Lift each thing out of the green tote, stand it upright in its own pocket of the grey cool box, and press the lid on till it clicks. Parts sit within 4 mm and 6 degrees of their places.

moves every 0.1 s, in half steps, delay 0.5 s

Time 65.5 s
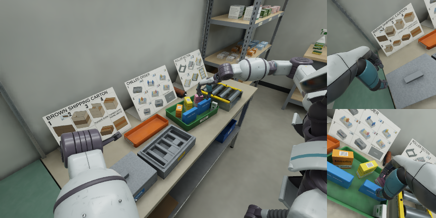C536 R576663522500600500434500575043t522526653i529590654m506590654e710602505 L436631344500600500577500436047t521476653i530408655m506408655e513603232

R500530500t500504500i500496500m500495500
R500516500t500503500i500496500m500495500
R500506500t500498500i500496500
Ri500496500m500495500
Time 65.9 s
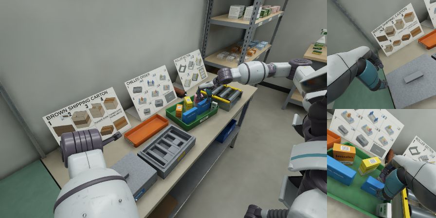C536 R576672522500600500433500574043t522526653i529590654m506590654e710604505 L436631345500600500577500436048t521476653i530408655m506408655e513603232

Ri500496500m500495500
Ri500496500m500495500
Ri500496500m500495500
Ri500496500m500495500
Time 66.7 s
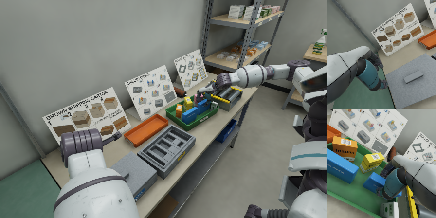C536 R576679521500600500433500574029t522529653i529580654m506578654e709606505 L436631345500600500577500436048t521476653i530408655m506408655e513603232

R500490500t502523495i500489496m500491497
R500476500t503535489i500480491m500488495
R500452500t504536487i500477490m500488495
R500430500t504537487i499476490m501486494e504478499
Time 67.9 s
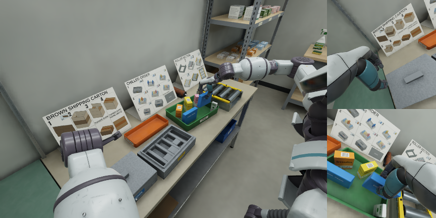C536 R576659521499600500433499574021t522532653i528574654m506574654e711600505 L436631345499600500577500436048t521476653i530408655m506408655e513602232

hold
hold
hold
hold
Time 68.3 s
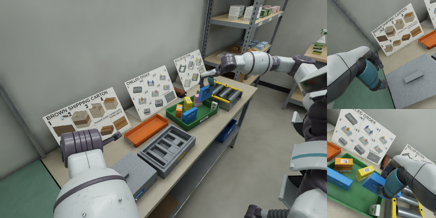C536 R576649521500600500433500574021t522532653i528574654m506574654e711599505 L436631345500600500577500436048t521476653i530408655m506408655e513603232

R499496498
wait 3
R484492475500490497500
R464484449500478497500
R447478426502470499500
R443480415500466500500e454488513
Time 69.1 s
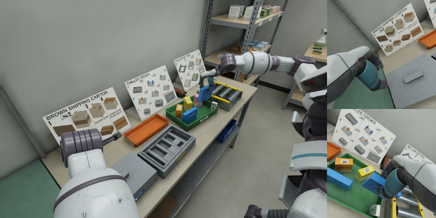C536 R576649521500600500433500574021t522532653i528574654m506574654e710599505 L436631345500600500577500436048t521476653i530408655m506408655e513603232

R439484410500464500500e446486514
R439488410500462500500t503536487e441488514
R439494410500462500500e438494514
R440498409500462500500e434496512
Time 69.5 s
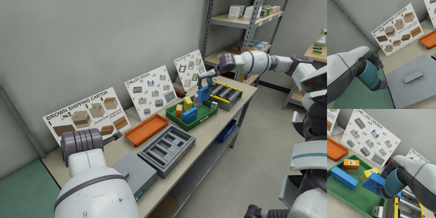C536 R571647515501600500426500567021t522532653i528574654m506574654e707598506 L436631345500600500577500436048t521476653i530408655m506408655e513603232

R439498407500464500500e431498512
R437498409500464500500e427496510
R439500410500462500500e424494507
R439496410500462500500e419492504
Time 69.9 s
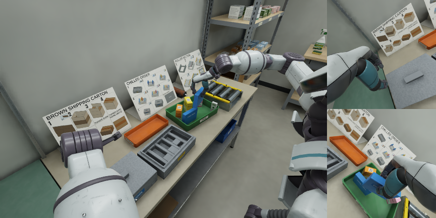C536 R559644496501600501411500545021t522532653i528574654m506574654e696596509 L436631345500600500577500436048t521476653i530408655m506408655e513603232

R440498409500464500500e413494500
R439498410500464500500e411498497
R439498410500464500500e411500495
R437498409500462500500e407500490
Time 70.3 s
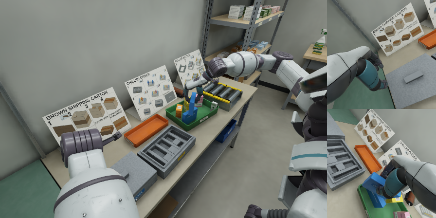C536 R546644476501600502402501519021t522532653i528574654m506574654e681595511 L436631345500600500577500436048t521476653i530408655m506408655e513603232

R439500410500462500500e406498486
R439498410501464502500e404498480
R440498409501464502500e407498477
R440498409498464501500e404502471
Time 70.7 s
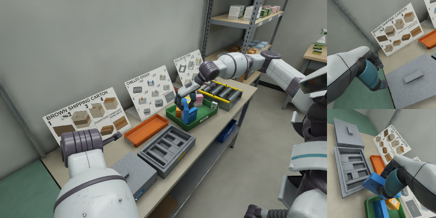C536 R533644457501600503400501492021t522532653i528574654m506574654e662594512 L436631345500600500577500436048t521476653i530408655m506408655e513603232

R439500410500464500500e403506467
R439500410500464500500e401510461
R437498409500464500500e401510456
R440502409500464500500e406510452
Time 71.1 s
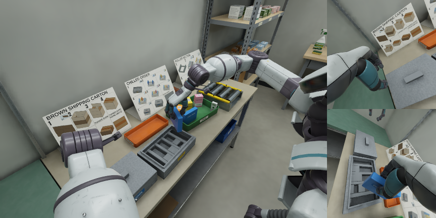C536 R519644438500600504406502465021t522532653i528574654m506574654e642594508 L436631345500600500577500436048t521476653i530408655m506408655e513603232

R441510413501462502500t502536487e412516449
R448526421501464502500e420528450
R465544443500476500500e445534463
R480552467498490501500e472532479
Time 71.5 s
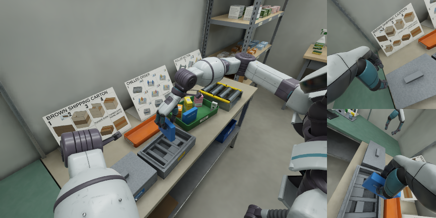C536 R507645418500600504419502441021t522532653i528574654m506574654e621595501 L436631345500600500577500436048t521476653i530408655m506408655e513603232

R494552490500498503500e492530494
R502542499e500524500
R503526500e500514500
Re500502500
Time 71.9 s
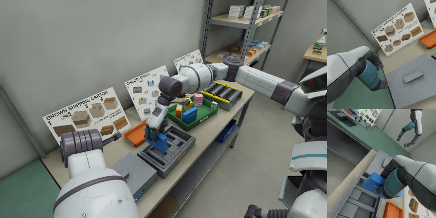C536 R495649400498600505438503422021t521533653i528574654m506575654e601599490 L436631344500600500577500436048t521476653i530408655m506408655e513603232

hold
hold
hold
hold
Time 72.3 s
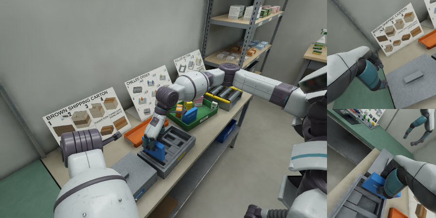C536 R493659398498600505439502421021t521532653i528574654m506575654e597605487 L436631345500600500577500436048t521476653i530408655m506408655e513603232

hold
R508498493500500503500
R512502487501500504500
R511516488501500504500
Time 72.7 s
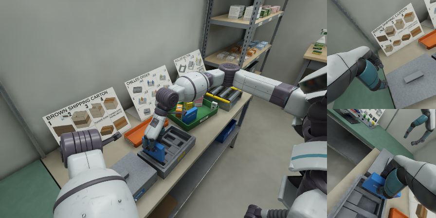C536 R493660398498600505439502421021t521532653i528574654m506575654e597605487 L435631344500600500577500436048t521476653i530408655m506408655e513603232

R503526495
R500530500
R498524501
R500518500e500502500
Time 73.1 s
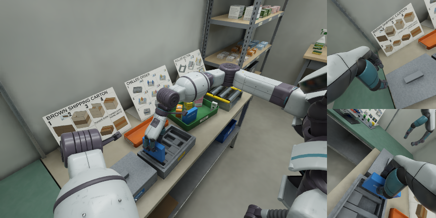C536 R494660397496600504439501421021t521532653i528574654m506575654e597606488 L435631345500600500577500436048t521476653i530408655m506408655e513603232

R502512499
R502510499
R502510499
R501508502
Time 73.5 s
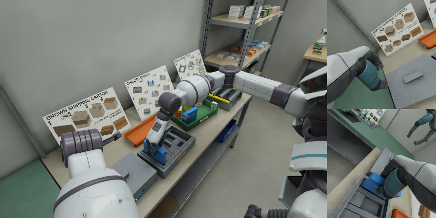C536 R494665396495600505439501421021t521532653i528574654m506575654e598608488 L436631345500600500577500436048t521476653i530408655m506408655e513603232

hold
R500498500
hold
hold
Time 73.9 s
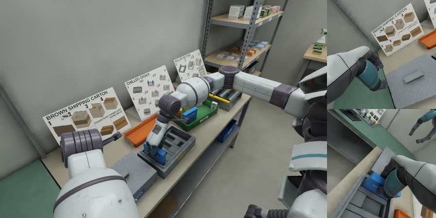C536 R494669396495600505439501421021t521532653i528574654m506575654e598610488 L436631344500600500577500436048t521476653i530408655m506408655e513603232

hold
R500506500
R500516500
R500522500
R500520500t501528492i501482494m500489496
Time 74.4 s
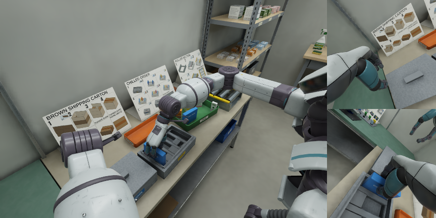C536 R495669396495600505439501421021t521532653i528574654m506575654e598610488 L436631345500600500577500436048t521476653i530408655m506408655e513603232

R502512499t500510498i501494498m500496499
R503504500t500499500i499500500m500500499
Ri499501500m500501500
hold
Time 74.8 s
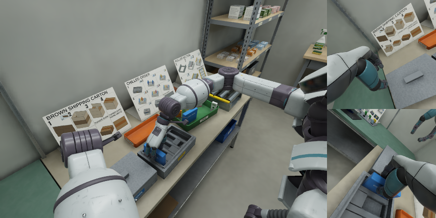C536 R494672396495600505439501421021t521532653i528574654m506575654e598611488 L436631345500600500577500436048t521476653i530408655m506408655e513603232

Rt500500499i500501500m500501500
Rt500498499i500503499m500503499
Rt500495499i501509499m500509499
R500496500t500494501i501512500m500512500
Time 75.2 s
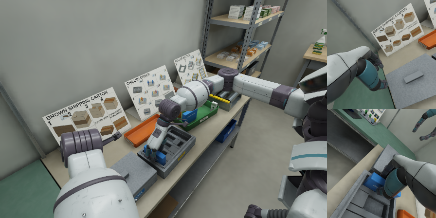C536 R495674396495600505439501421025t521530653i528576655m506576655e598613487 L436631345500600500577500436048t521476653i530408655m506408655e513603232

R500470500t500497501i501508501m500508501
R498440501500502500500t500501501i501503501e500462503
R505424512500510500500t501503500e509450511
R515428527500520500500i501501500m500501500e527452522
R531452555499532498500e554462538
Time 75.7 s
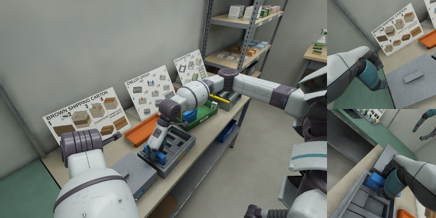C536 R495674396495600505439501421035t521527652i528582654m506582654e598613488 L436631345500600500577500436048t521476653i530408655m506408655e513603232

R545472580497542500500t500499500e576470548
R552490595497544500500t500499500i500501500e590482552
R554496596499544498500i500501500m500501500e591488548
R554498596499544498500e590492541
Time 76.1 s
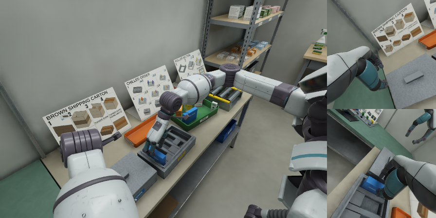C536 R495662398495600505435501424041t521527653i529588655m506588655e599607489 L435631344500600500577500436048t521476653i530408655m506408655e513603232

R554500593499546498500t500499500i500501500m500502500e589494537
R554500593500548500500e587496531
R554502593499550498500t500499500i500501500e583498526
R552498595499550498500t500499500e583496523
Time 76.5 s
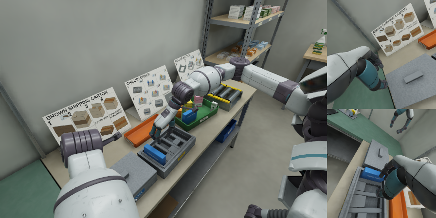C536 R505657415497600505416500446042t521526653i530589655m506589655e614600498 L436631345500600500577500436048t521476653i530408655m506408655e513603232

R554502596499548498500t500499500i500501500e578500517
R552500595502548499500t500499500m500501500e577498516
R552504595500548497500t500499500i500501500e570500511
R552506595500550497500t500499500e569502510
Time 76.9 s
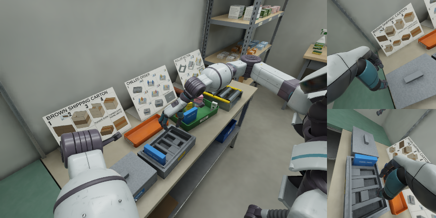C536 R516657435498600504402499478044t521526653i530590655m506591655e633599506 L436631344500600500577500436048t521476653i530408655m506408655e513603232

R554508596499550498500e566504506
R555514595500548500500e561506503
R552516595502548499500e558506503
R551516593502548499500e547506499
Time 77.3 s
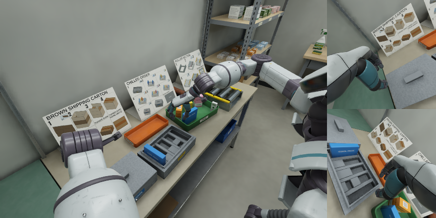C536 R528657455500600502401499515046t521525653i530591655m506592655e651599510 L436631345500600500577500436048t521476653i530408655m506408655e513603232

R549518587500546500500e547506499
R539518567500536500500
R526510546502524499500
R511504525502512499500
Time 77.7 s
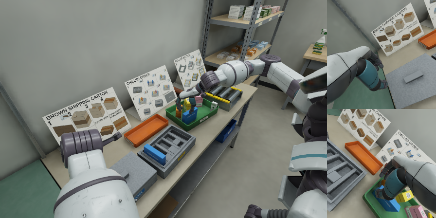C536 R539659475500600500413500549047t521524653i530592655m506592655e666601512 L436631345500600500577500436048t521476653i530408655m506408655e513603232

R501502507502504499500
hold
hold
hold
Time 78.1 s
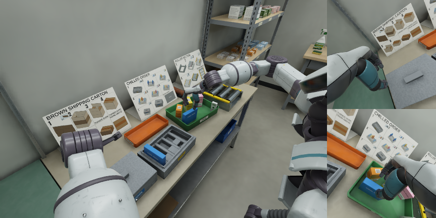C536 R549662492500600499431500572047t521524653i530592655m506592655e676602512 L436631345500600500577500436048t521476653i530408655m506408655e513603232

hold
R502518499
R503536497
R503548497
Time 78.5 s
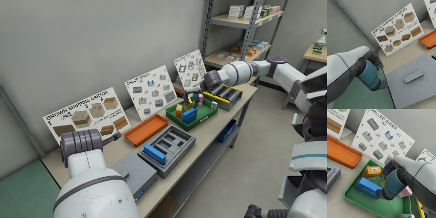C536 R549663494500600500434500575047t521524653i530592655m506592655e677602512 L436631345500600500577500436048t521476653i530408655m506408655e513603232

R500548500t500502500i500498500m500497500e500514500
R500550500t500505500i500494500m500494500e497514500
R500546500e497514500
R502532499t500504500i500494500m500494500
R500516500t500504500i500494500m500494500
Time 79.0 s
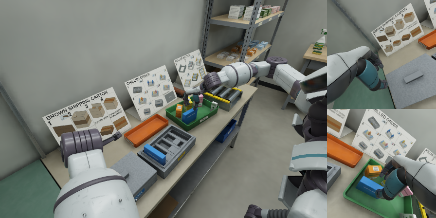C536 R550666493500600500434500575047t521524653i530592655m506592655e677604512 L436631345500600500577500436048t521476653i530408655m506408655e513603232

Rt500504500i500494500m500494500
Rt500499500i500494500m500494500
Ri500494500m500494500
Ri500494500m500494500
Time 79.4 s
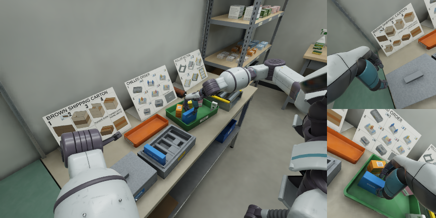C536 R550677493500600500434500575038t521528653i530587655m506587655e676607512 L436631345500600500577500436048t521476653i530408655m506408655e513603232

Rt500499500i500494500m500494500
Rt500502500i500498499m500499499
Rt501516497i500492497m500496498
Rt503530492i499484494m500492496
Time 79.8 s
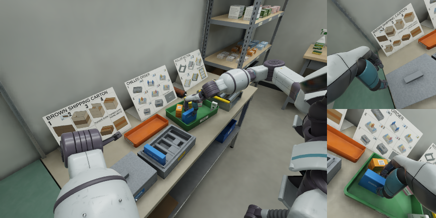C536 R550679493500600500434500575029t521531653i530580655m506580655e676608512 L436631345500600500577500436048t521476653i530408655m506408655e513603232

Rt504538487i499477490m500488494
R500498500
R500488500t504537487i500475490m501486494
R500474500
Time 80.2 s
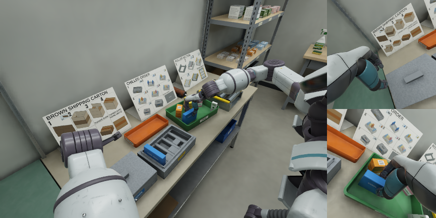C536 R549679493500600500434500575026t521528653i530574655m506574655e676608512 L436631345500600500577500436048t521476653i530408655m506408655e513603232

R500452500
R502432499
R500406500e503462500
R499394498e500456500
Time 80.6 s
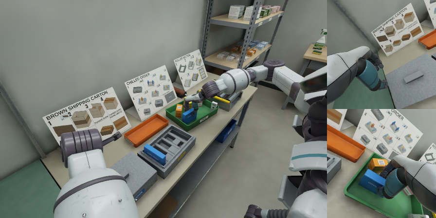C536 R550679493500600500434500575021t521532653i529574654m505574654e676608512 L436631345500600500577500436048t521476653i530408655m506408655e513603232

R497402500e497462500
R500424500t506538487e500472500
R500456500e500484500
Re500492500
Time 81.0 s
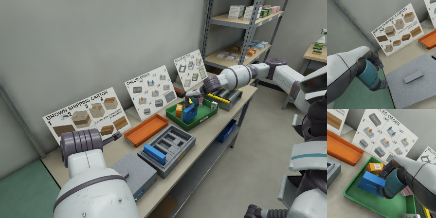C536 R550668493500600500434500575021t520531653i534572655m506574655e677606512 L436631345500600500577500436048t521476653i530408655m506408655e513603232

R500498500
Rt507538487
hold
hold
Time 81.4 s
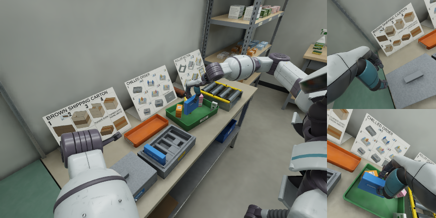C536 R550649493500600500433500575021t520531653i534572655m506574655e677598512 L436631345500600500577500436048t521476653i530408655m506408655e513603232

R493492485498484501500
R484488469498468501500
R478484456498456501500t507539486i495476489
R473484447498448501500
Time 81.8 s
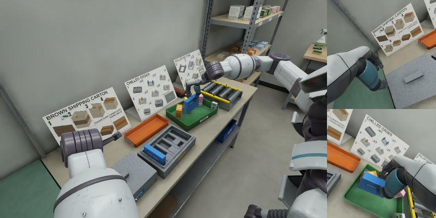C536 R550649493500600500434500575021t520531653i534572655m506574655e677597512 L436631345500600500577500436048t521476653i530408655m506408655e513603232

R470484444496444501500e493496501
R470488444496444501500e487494500
R472488445496444501500i502476490m501490496e479496500
R472490445496444501500e477498501
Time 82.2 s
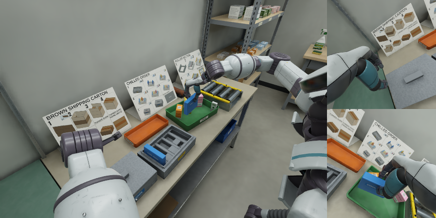C536 R547647489500600500423500564021t521531653i533572655m506574655e678597512 L436631345500600500577500436048t521476653i530408655m506408655e513603232

R470494444497444500500
R469494442497444500500
R469498442496444498500
R468498441494444500500
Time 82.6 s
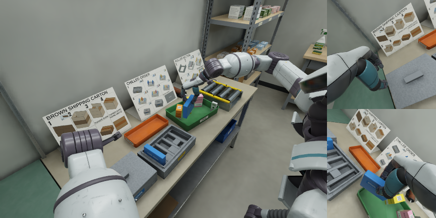C536 R541645477500600499404501528021t522531653i526574654m506571654e675597512 L436631345500600500577500436048t521476653i530408655m506408655e513603232

R466500439494444500500t504539486e435508495
R469504439496444498500
R472510445497444500500
R474518451496446498500
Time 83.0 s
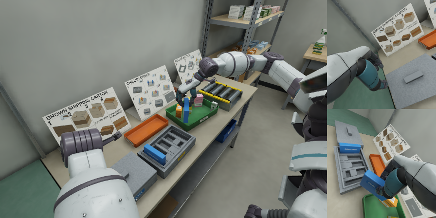C536 R535644465502600498401502487021t523531653i526574654m506571654e668597512 L436631345500600500577500436048t521476653i530408655m506408655e513603232

R480528462496458498500
R484536469499470498500t503539486i503475490m500491496e458522491
R493554482e476522494
R498562491500496500500e492526497
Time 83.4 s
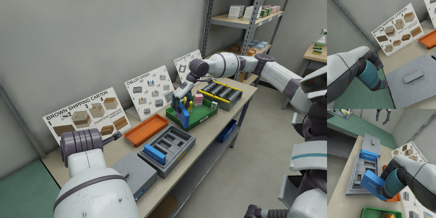C536 R529644453504600497414502448021t522531653i526574654m506571654e655599511 L436631345500600500577500436048t521476653i530408655m506408655e513603232

R502560499e502526499
R500546500m501488494e502520499
R500526500
R500506500
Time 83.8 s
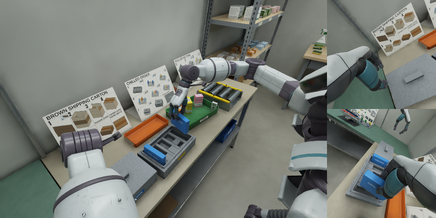C536 R525651445505600497432501426021t522531653i529574655m506572654e642605509 L435631345500600500577500436048t521476653i530408655m506408655e513603232

R502498499
hold
hold
hold
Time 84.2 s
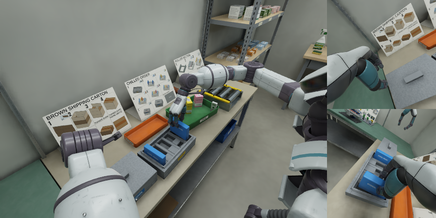C536 R524663445505600497433501426021t521531653i531573655m506573655e641610508 L436631345500600500577500436048t521476653i530408655m506408655e513603232

R503500500499494498500
R504502499497488500500
R506502498497486500500
R506500500497490500500
hold
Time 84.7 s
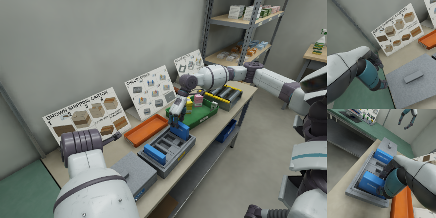C536 R524664444505600497432501426021t521531653i531573655m507573655e642611508 L436631345500600500577500436048t521476653i530408655m506408655e513603232

hold
hold
hold
hold
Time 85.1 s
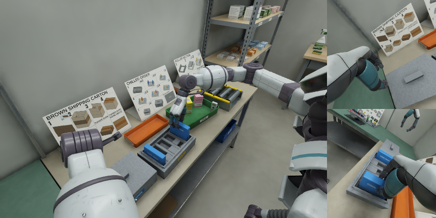C536 R525664444505600496438500422021t521531653i531573655m507573655e641612508 L436631345500600500577500436048t521476653i530408655m506408655e513603232

R502502499504500499500
R502506499507500496500
R499512498
R499516498
R500518500t506539486m500488495
R501516502
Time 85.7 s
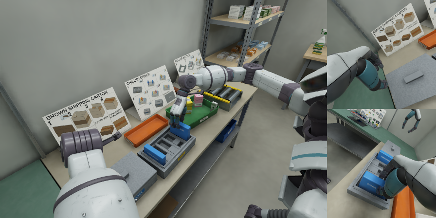C536 R526664444505600496439500421021t521531653i531573655m507573655e641613508 L436631345500600500577500436048t521476653i530408655m506408655e513603232

hold
R502502499
hold
hold
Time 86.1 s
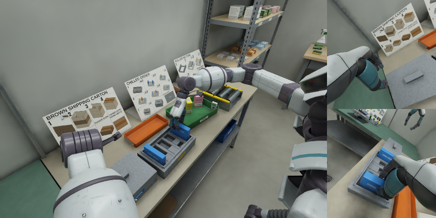C536 R526668444507600499439503421021t521531653i531573655m507573655e640613508 L435631345500600500577500436048t521476653i530408655m506408655e513603232

hold
R500506500e501496502
R500516500e497500500
R500520500
